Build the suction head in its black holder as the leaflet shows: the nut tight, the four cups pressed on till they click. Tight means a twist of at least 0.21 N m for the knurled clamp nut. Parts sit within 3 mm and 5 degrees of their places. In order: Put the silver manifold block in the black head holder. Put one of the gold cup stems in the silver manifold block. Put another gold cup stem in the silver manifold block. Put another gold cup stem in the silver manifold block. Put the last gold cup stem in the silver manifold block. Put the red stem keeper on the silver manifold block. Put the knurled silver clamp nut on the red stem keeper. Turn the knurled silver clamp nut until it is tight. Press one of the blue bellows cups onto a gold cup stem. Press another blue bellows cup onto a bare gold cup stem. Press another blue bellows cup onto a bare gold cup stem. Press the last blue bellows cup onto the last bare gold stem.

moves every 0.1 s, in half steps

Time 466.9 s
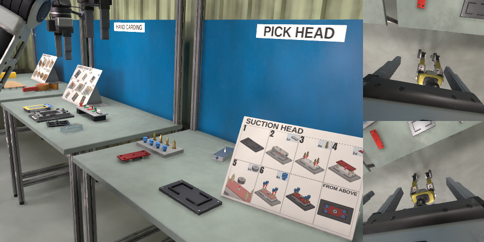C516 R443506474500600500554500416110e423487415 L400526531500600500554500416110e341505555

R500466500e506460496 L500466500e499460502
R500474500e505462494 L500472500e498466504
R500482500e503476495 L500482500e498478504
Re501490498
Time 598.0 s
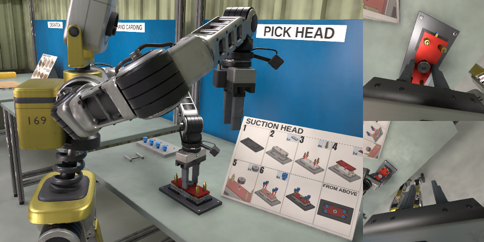C516 R529551420500600500519500402041e489519365 L511629503500600499435500424040e489546565

hold
hold
hold
L500476500500498500500
L497454508500496500500
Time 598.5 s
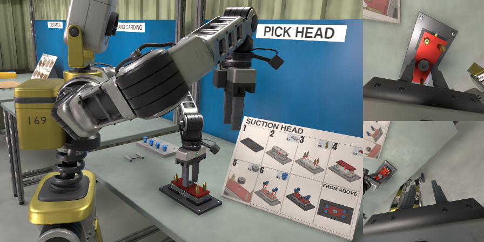C516 R529551420500600500519500402041e489519364 L512626503500600499436500423040e489545566

L488440531500488500500
L476442558500480500500
L466462580500472500500
L459486593500466502500e428484577
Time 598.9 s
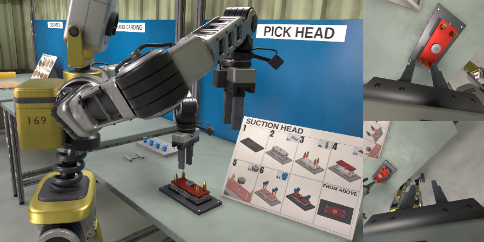C516 R529551420500600500519500402041e489519364 L506616516501600499449500414040e480538577

L457500599500464502500
L459500599500464500503
L457502599502466500500
L456500601502466502495
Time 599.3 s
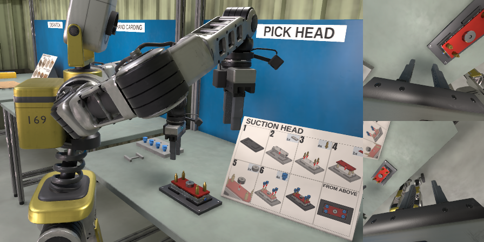C516 R529551420500600500519500402041e489519364 L497616537501600499473500404043e460538593

L459500599502466502500
L459500599500464500500
L457502599500464500500
L456500601502466502500
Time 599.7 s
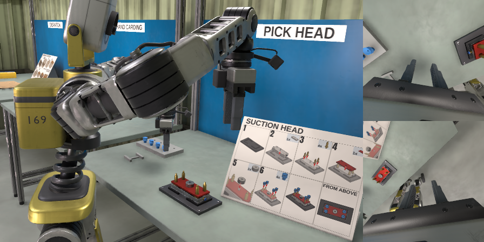C516 R529551420500600500519500402041e489519364 L489616556501600499496499400038e435542602

L459500599502466502500
L461500599502464500500
L459500599502464500500
L456500601500466500500e415526484
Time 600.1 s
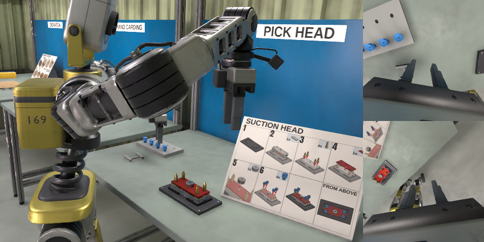C516 R529551420500600500519500402041e489519364 L478616580500600500525500403038e413546601

L459500599500466500500e425530480
L459502599500466502500
L459502599502466502500
L457502599502464500500
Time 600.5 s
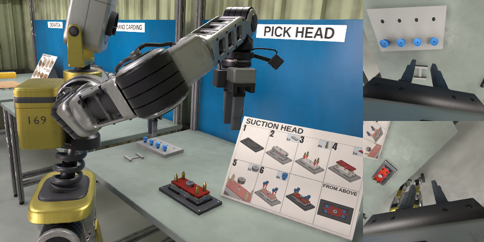C516 R529551420500600500519500402041e489519364 L470617601500600499549499413038e399551598

L457500599502464500500
L459500599502466500500e481510491
L461508595500466500500e492512495
L463520588500468500500
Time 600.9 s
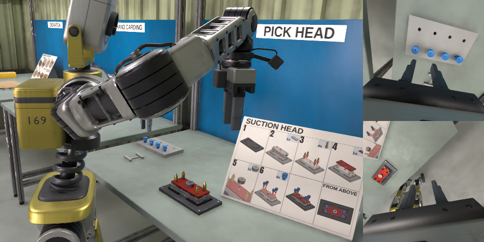C516 R529551420500600500519500402041e489519364 L461618622500600499570499428038e394553595

L476534558502480500500
L490538525502492500500
L498526506
L500510500
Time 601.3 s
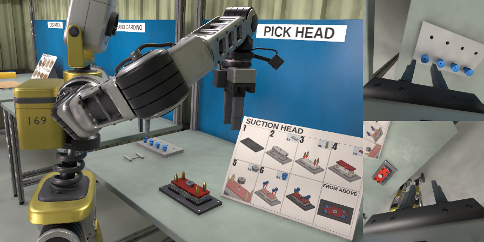C516 R529551420500600500519500402041e489519365 L458624628500600500574499433038e395553596

hold
hold
hold
hold
L504512500
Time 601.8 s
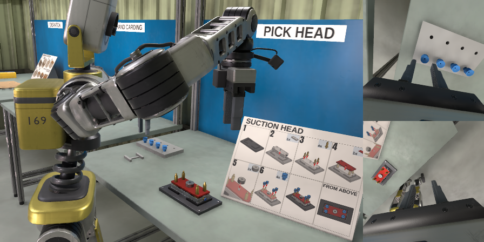C516 R529551420500600500519500402041e489519365 L458624628500600500574500433038e395553596

L506526502
L506534502
L504534500500502502500
L502532500
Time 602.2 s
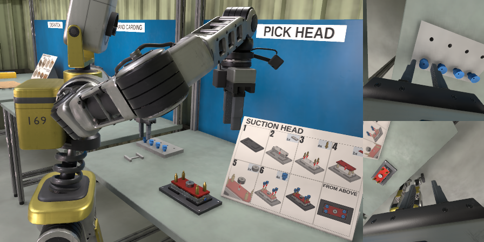C516 R529551420500600500519500402041e489519365 L459631628499600500574500432038e399552597

L502526500
L500516500
hold
hold
